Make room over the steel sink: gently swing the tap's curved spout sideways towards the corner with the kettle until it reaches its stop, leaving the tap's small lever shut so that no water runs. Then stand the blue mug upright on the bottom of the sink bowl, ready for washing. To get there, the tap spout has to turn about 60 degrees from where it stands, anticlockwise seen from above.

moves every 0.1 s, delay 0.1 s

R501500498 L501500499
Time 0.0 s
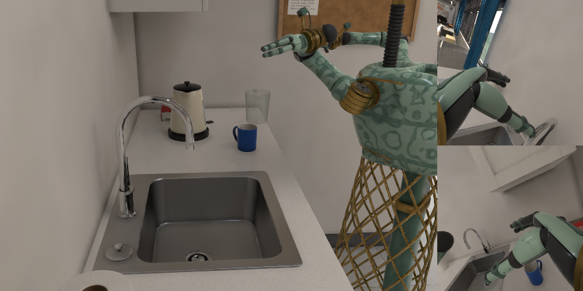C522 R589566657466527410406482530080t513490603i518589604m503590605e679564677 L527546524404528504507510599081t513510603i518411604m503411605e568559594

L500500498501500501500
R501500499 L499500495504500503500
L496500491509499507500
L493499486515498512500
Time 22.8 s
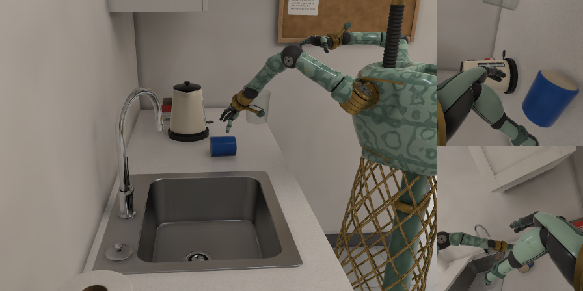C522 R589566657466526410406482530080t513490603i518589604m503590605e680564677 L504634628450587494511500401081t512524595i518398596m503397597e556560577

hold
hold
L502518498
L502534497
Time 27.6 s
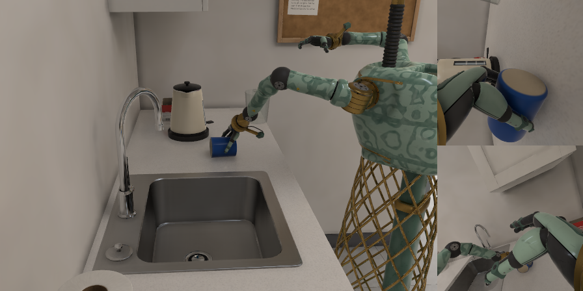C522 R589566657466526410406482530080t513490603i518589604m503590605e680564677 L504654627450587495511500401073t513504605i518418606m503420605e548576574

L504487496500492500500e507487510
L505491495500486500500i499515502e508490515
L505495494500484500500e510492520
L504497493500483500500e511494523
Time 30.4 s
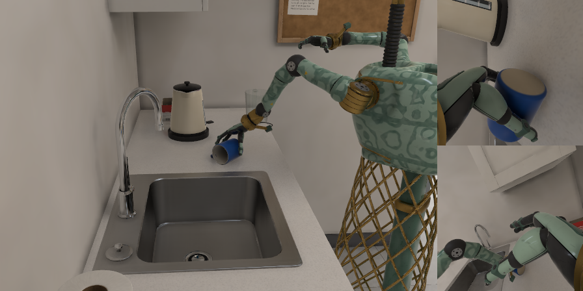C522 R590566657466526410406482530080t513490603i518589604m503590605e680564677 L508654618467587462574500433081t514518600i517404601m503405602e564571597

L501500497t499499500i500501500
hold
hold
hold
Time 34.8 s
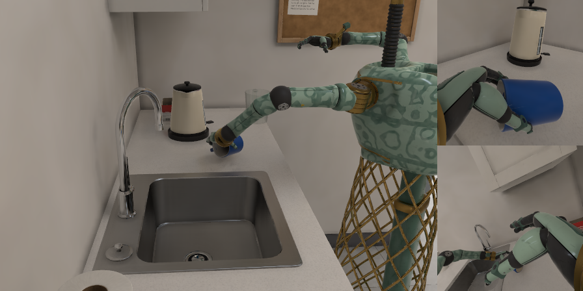C522 R589566657466527410406482530080t513490603i518589604m503590605e680564677 L503645611537568563586501449073t511505605i518421606m503418605e545584549

L503493500487500511500
L503494500487500511500
L503494500487501511500
L504494499487501511500
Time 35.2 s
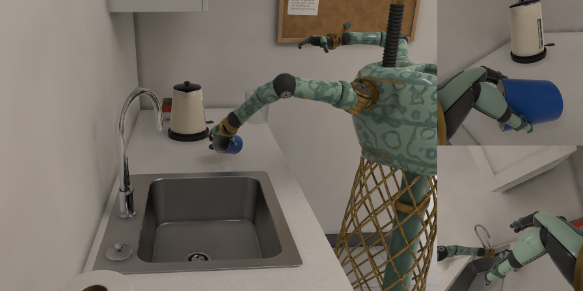C522 R589566657466527410406482530080t513490603i518589604m503590605e680564677 L503642610524585548585505448073t512504605i518420606m503418605e547575549

L504494498487500511500
L504494498486500511500
L504495499486500511500t504467501m501515499
L504495499487500511500
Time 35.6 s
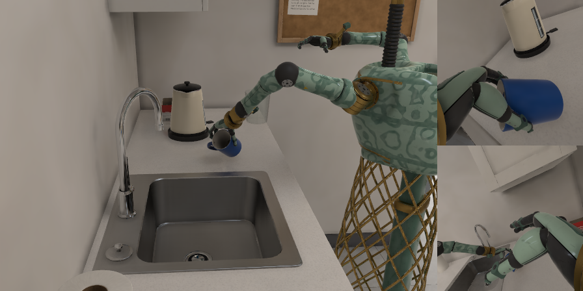C522 R589566656466527410406482530080t513490603i518589604m503590605e680564677 L503641609508595529584509446073t512504605i518420606m503418605e549567552

L504495499487500511500
L503496499487500511500
L503496498487500511500
L504496498486500511500
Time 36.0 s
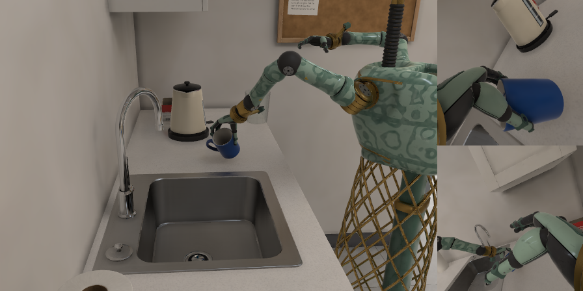C522 R589566657466527410406482530080t513490603i518589604m503590605e680564677 L503639608491599509582513444073t514504605i518420606m503418605e551561559

L504495498486500511500
L503496498487500511500e508496526
L504497498487500511500t500468501e508499525
L504497498487500511500e509500528
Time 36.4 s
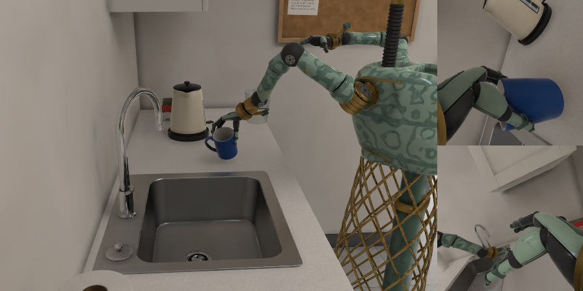C522 R589566657466527410406482530080t513490603i518589604m503590605e680564677 L504638607473596488580515442073t514504605i518420605m503418605e555556569

L503497498487500511500e510501530
L503497498486500511500
L503497498486500511500
L503497498489500510500
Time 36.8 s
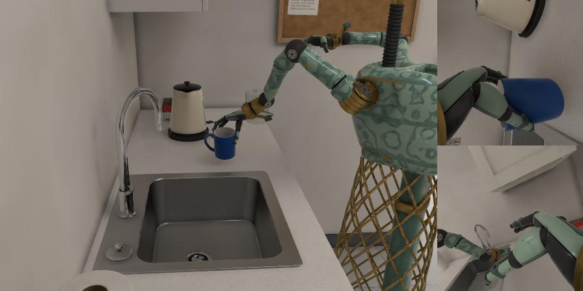C522 R589566657466527410406482530080t513490603i518589604m503590605e680564677 L504636606457585469577516438073t514504605i518420605m503418605e560556581

L502499498494500505500
hold
hold
L501499497
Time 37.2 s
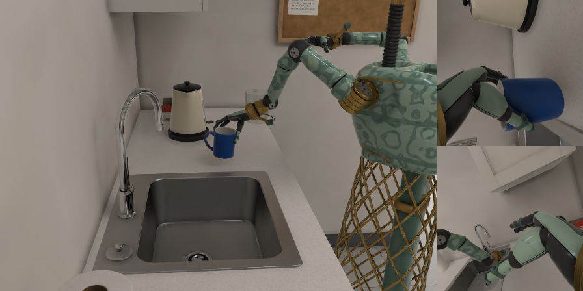C522 R590566657466526410406482530080t513490603i518589604m503590605e680564677 L504636605450577461576516437073t514504605i518420605m503418605e563557587

Lt499468501i498520500m501515500
L499499494
L493499481499499500500
L487499466
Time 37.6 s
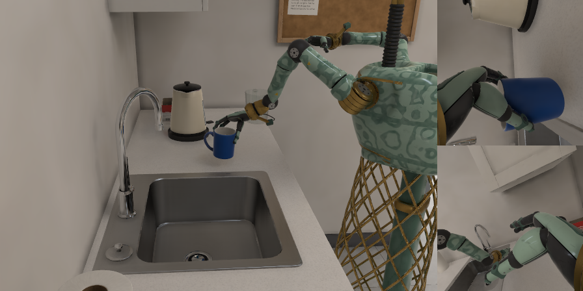C522 R589566657466526410406482530080t513490603i518589604m503590605e680564677 L504636604450577461576516437073t514504605i518420605m503418606e563557586

L483499456500500499500e483501467
L480499451500500498500e483502461
L479499450
L480499451499500499500
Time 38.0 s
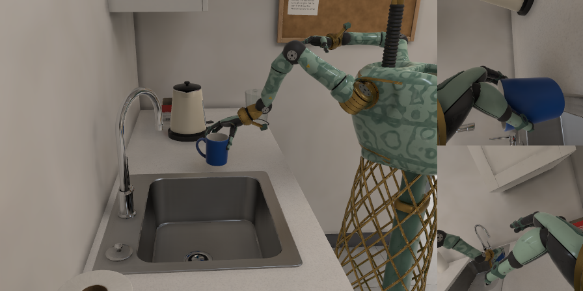C522 R589566657466526410406482530080t513490603i518589604m503590605e680564677 L496636587452578460576514437073t513504605i518420605m503418606e556556571

L481498451499500499500
L482501453499500499500
L483509456499499499500t499469501
L485520461499499499500
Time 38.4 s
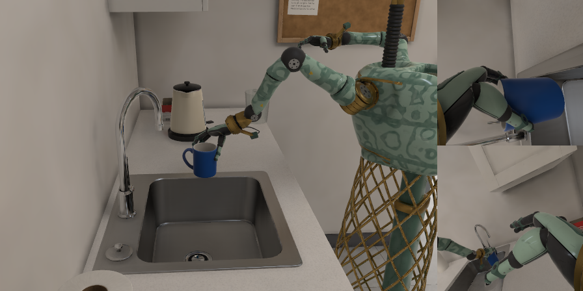C522 R589566656466527410406482530080t513490603i518589604m503590605e680564677 L486636565454579460576512436073t513504605i518420605m503418606e553559554

L489534472
L494544484
L499549493
L502550499
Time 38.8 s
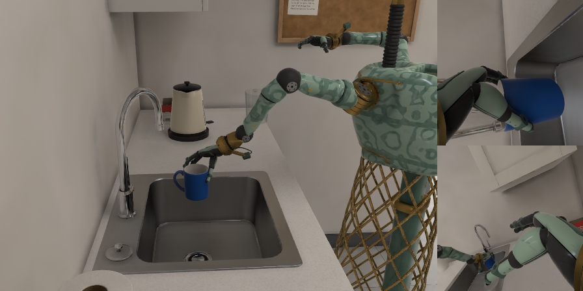C522 R589566656466527410406482530080t513490603i518589604m503590605e680564677 L480651552455579458577510437073t513504605i518420605m503418606e548573545

L503551502
L503550502
L503545502
L504538503
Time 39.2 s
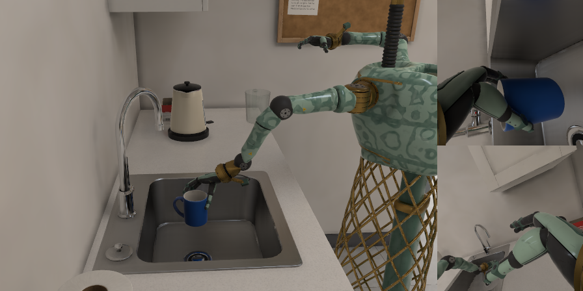C522 R589566657466527410406482530080t513490603i518589604m503590605e680564677 L479674551455579458577510437073t513504605i518420605m503418606e546595549

L505529503
L505520503
L504511502
L504505502
